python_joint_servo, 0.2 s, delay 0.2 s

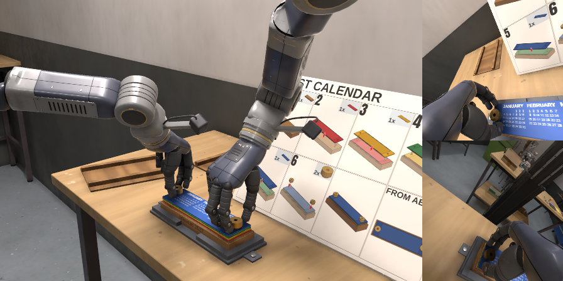R joints 5 67 -127 47 -55 75 35, 380 -89 57, 0 0 -100, -100 2 0, 31, tips 15 24 125, 23 70 126, 6 69 125, -10 40 66, -22 39 59. L joints -16 -6 -22 88 -39 -71 77, 382 88 57, 0 0 -100, -87 -49 0, 31, tips 15 -24 124, 24 -70 125, 6 -70 125, -10 -40 66, -21 -39 60. Torso joints 839. Base. Camera -85 -575 441, 61 72 -33, 76 -65 -1
right.servo_j([0.092, 1.162, -2.224, 0.823, -0.968, 1.316, 0.604])
right.gripper.move(0.031)
right.move_thumb(0.015, 0.024, 0.125)
right.move_index(0.023, 0.070, 0.126)
right.move_middle(0.006, 0.069, 0.125)
right.move_ring(-0.010, 0.040, 0.066)
right.move_little(-0.022, 0.039, 0.059)
left.servo_j([-0.285, -0.099, -0.383, 1.535, -0.673, -1.234, 1.339])
left.gripper.move(0.031)
left.move_thumb(0.015, -0.024, 0.124)
left.move_index(0.024, -0.070, 0.125)
left.move_middle(0.006, -0.070, 0.125)
left.move_ring(-0.010, -0.040, 0.066)
left.move_little(-0.021, -0.039, 0.060)
torso.move(0.839)
base.move(0.000, 0.000, 0.000)

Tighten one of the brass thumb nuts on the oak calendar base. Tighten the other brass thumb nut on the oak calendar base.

right.servo_j([0.090, 1.160, -2.225, 0.819, -0.966, 1.317, 0.602])
right.gripper.move(0.030)
left.servo_j([-0.287, -0.093, -0.383, 1.532, -0.665, -1.240, 1.337])
left.gripper.move(0.032)
left.move_thumb(0.015, -0.023, 0.125)
left.move_index(0.024, -0.069, 0.125)
left.move_middle(0.007, -0.069, 0.125)
left.move_little(-0.021, -0.040, 0.059)
